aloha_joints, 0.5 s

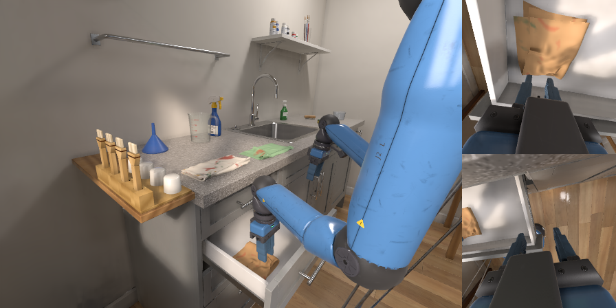R joints 20 -5 122 4 -110 -19, 394 -313 836, 13 3 -99, 1 -100 -3, 58. L joints -26 -2 92 2 -95 27, 371 66 690, -9 0 -100, 2 -100 0, 29. Torso joints 649. Base. Camera 78 554 1199, 64 -70 -31, -73 -68 1
[-0.448, -0.026, 1.598, 0.040, -1.652, 0.467, 0.31, 0.350, -0.094, 2.131, 0.078, -1.923, -0.329, 0.61, 0.649, 0.000, 0.000, 0.000]

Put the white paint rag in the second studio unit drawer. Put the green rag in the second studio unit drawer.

[-0.503, -0.045, 1.915, -0.027, -1.819, 0.513, 0.59, 0.350, -0.094, 2.130, 0.078, -1.922, -0.329, 0.61, 0.649, 0.000, 0.000, 0.000]
